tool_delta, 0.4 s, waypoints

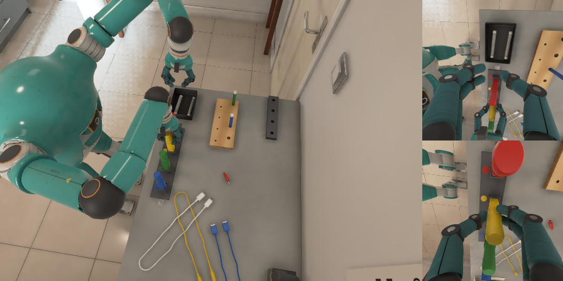R -139 836 445, 0 100 0, 100 0 2, 15, tips 0 -16 145, 12 14 145, -12 18 146. L -108 753 631, -13 99 2, 98 13 -15, 25, tips 0 22 145, 12 -20 146, -12 -21 146. Base. Camera 948, 1 89 47, 100 -2 0

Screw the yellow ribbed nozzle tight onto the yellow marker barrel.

R500499499500500524486t500527485i500481492m500474488 L500500500500500500499t500499500i500500500m500500500 B500500500
